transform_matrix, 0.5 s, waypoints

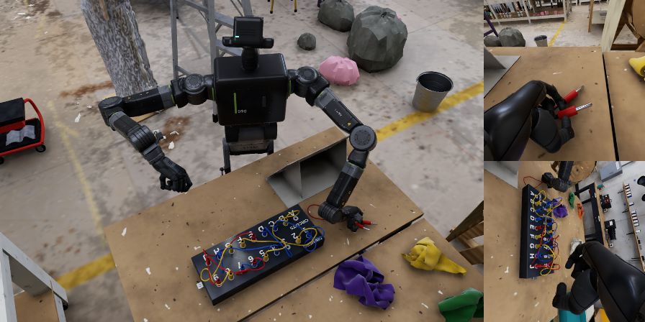R 435 -302 334, 41 -11 -91, 25 97 0, 16, tips 17 25 106, 17 69 108, 6 43 74, -10 41 66, -22 39 60. L 451 410 13, 30 39 -87, 80 -60 1, 2, tips 19 -34 106, 20 -59 107, 6 -43 64, -10 -41 57, -22 -41 52. Base. Camera 1167 -92 1365, -64 2 -77, 7 100 -3
right matrix: -0.876 0.253 0.410 0.435 0.229 0.967 -0.108 -0.302 -0.424 -0.001 -0.906 0.334; gripper: 0.016; thumb: 0.017 0.025 0.106; index: 0.017 0.069 0.108; middle: 0.006 0.043 0.074; ring: -0.010 0.041 0.066; little: -0.022 0.039 0.060
left matrix: 0.517 0.802 0.298 0.451 0.703 -0.597 0.386 0.410 0.488 0.010 -0.873 0.013; gripper: 0.002; thumb: 0.019 -0.034 0.106; index: 0.020 -0.059 0.107; middle: 0.006 -0.043 0.064; ring: -0.010 -0.041 0.057; little: -0.022 -0.041 0.052
base: 0.000 0.000 0.000

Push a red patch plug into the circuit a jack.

right matrix: -0.876 0.253 0.411 0.435 0.229 0.967 -0.108 -0.301 -0.425 -0.001 -0.905 0.335; index: 0.017 0.070 0.107; little: -0.022 0.039 0.059
left matrix: 0.315 0.912 0.265 0.450 0.901 -0.375 0.219 0.404 0.299 0.170 -0.939 0.097; gripper: 0.000; thumb: 0.020 -0.051 0.096; index: 0.022 -0.043 0.098; middle: 0.006 -0.044 0.063; ring: -0.010 -0.042 0.056; little: -0.022 -0.042 0.051
